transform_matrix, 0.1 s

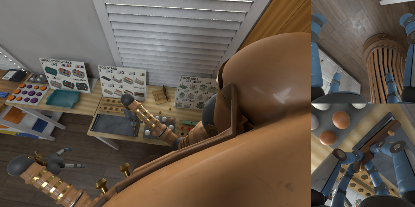R 487 -123 101, -3 -4 -100, 66 75 -5, 6, tips 0 -13 178, 36 0 178, 0 12 179, -35 0 178. L 434 417 131, 0 0 -100, 86 -50 0, 195, tips 0 110 179, 110 0 179, 0 -110 179, -110 0 179. Base. Camera 89 -36 991, 42 -28 -86, -56 -83 0
right matrix: -0.749 0.662 -0.031 0.487 0.662 0.748 -0.037 -0.123 -0.002 -0.049 -0.999 0.101; gripper: 0.006; thumb: 0.000 -0.013 0.178; index: 0.036 0.000 0.178; middle: 0.000 0.012 0.179; ring: -0.035 0.000 0.178
left matrix: 0.502 0.865 -0.002 0.434 0.865 -0.502 -0.003 0.417 -0.003 0.000 -1.000 0.131; gripper: 0.195; thumb: 0.000 0.110 0.179; index: 0.110 0.000 0.179; middle: 0.000 -0.110 0.179; ring: -0.110 0.000 0.179
base: 0.000 0.000 0.000

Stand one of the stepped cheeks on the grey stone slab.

right matrix: -0.750 0.661 -0.032 0.488 0.662 0.749 -0.037 -0.123 0.000 -0.049 -0.999 0.101; gripper: 0.000; thumb: 0.000 0.004 0.168; index: 0.011 0.000 0.166; middle: 0.000 -0.014 0.161; ring: -0.010 0.000 0.166
left matrix: 0.502 0.865 -0.002 0.435 0.865 -0.502 -0.002 0.418 -0.003 0.000 -1.000 0.131
